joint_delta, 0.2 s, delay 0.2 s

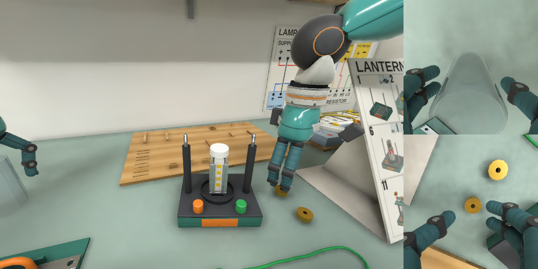R joints 91 71 -101 112 90 -62 -66, 408 -262 868, 0 0 -100, -56 83 0, 38, tips 0 -28 146, 12 27 147, -12 27 147. L joints 84 58 -87 80 -85 72 -3, 529 276 872, 0 0 -100, 76 -65 0, 75, tips 0 47 146, 12 -46 146, -12 -46 147. Torso joints 486. Base. Head -16 24. Camera 197 -25 1078, 88 -25 -41, -27 -96 0

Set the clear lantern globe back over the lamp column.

R500500500500500500500501t500499500i500501500m500500500 L500500500501499499501487t500492500i500507500m500507500 E500500
